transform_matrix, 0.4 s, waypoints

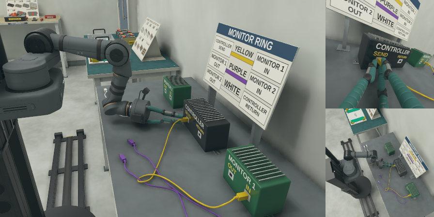R 597 -66 47, 87 -48 -8, -16 -43 89, 17. Base. Camera 267 -932 560, 25 86 -45, 96 -28 0
matrix: 0.465 -0.156 0.871 0.597 0.760 -0.435 -0.484 -0.066 0.454 0.887 -0.084 0.047; gripper: 0.017
base: 0.000 0.000 0.000

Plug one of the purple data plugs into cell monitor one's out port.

matrix: 0.459 -0.151 0.875 0.595 0.763 -0.437 -0.476 -0.063 0.454 0.887 -0.085 0.048; gripper: 0.028
